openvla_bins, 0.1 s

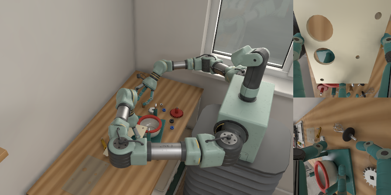R -44 12 1637, -56 83 2, 63 41 66, 67, tips 0 -43 147, 35 20 147, -35 20 147. L -84 182 1316, 0 76 65, -98 12 -14, 142, tips 0 85 144, 74 -42 145, -73 -41 145. Base. Camera 2039, 0 -77 -64

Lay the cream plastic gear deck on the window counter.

131 128 118 124 153 124 207 128 121 128 134 131 128 122 131 128 124 139 123 127 130 129 248 128 128 128 128 128 128 128 128 128 128 128 128
